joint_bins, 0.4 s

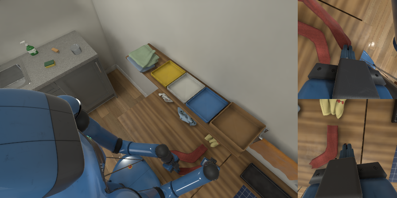R joints 17 8 112 12 -97 -25, 536 -307 109, 41 9 -91, 21 -98 0, 3. L joints -52 10 107 13 -89 -23, 349 -209 109, 10 -49 -86, -98 -21 0, 3. Torso joints 659. Base. Camera 206 -245 1138, 28 46 -84, 77 -63 -9

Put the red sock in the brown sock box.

115 142 109 123 135 139 0 146 132 121 136 126 112 0 128 128 128 128
